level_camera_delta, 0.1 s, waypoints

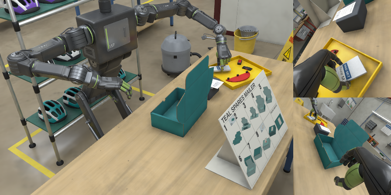R -158 726 1111, 34 94 6, 92 -34 18, 42, tips 15 18 124, 20 75 125, 4 75 125, -13 76 122, -27 78 109. L 388 887 1620, 0 100 0, -9 0 100, 32, tips 15 -14 125, 14 -77 125, 6 -45 63, -10 -42 56, -22 -42 51. Base. Camera 1768, -4 55 83, 100 7 0

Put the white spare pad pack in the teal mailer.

R499500500499499500501t501499500i500500500m500500500r500500500l500499500 L499481500500500500486t501476495i503523495m500499500r500500500l500501500 B500500500
